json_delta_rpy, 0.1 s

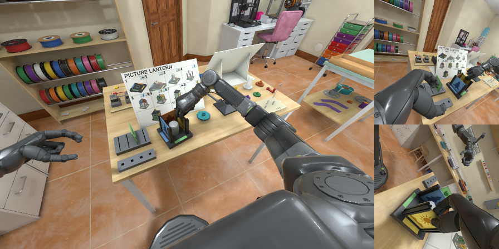R 531 -195 980, 31 18 -93, -27 96 9, 0, tips 15 41 124, 24 54 125, 7 53 126, -10 43 56, -22 42 51. L 402 197 1111, -7 -82 -57, -100 9 0, 50, tips 15 -15 124, 24 -79 126, 6 -80 125, -10 -40 67, -22 -39 60. Base. Head -23 48. Camera 65 -29 1466, 61 -26 -75, -38 -92 0

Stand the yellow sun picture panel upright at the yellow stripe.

{"right": {"position": {"x": -0.1, "y": -0.4, "z": 0.5}, "thumb": {"thumb_x": -0.5, "thumb_y": -4.6, "thumb_z": 1.1}, "index": {"index_x": 0.5, "index_y": 2.1, "index_z": 0.5}, "middle": {"middle_x": 0.4, "middle_y": 3.1, "middle_z": 1.1}}}
